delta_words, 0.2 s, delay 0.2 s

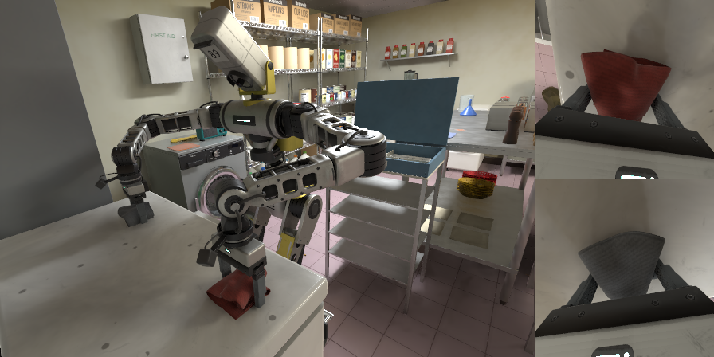R -467 401 816, 0 100 0, -63 0 78, 91. L -79 404 446, 0 100 0, -73 0 68, 92. Base. Camera 1266, -2 34 94, 100 6 0

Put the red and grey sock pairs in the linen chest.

R down 3 tipaway 0 close 3 L down 2 tipaway 0 close 5 B500500500
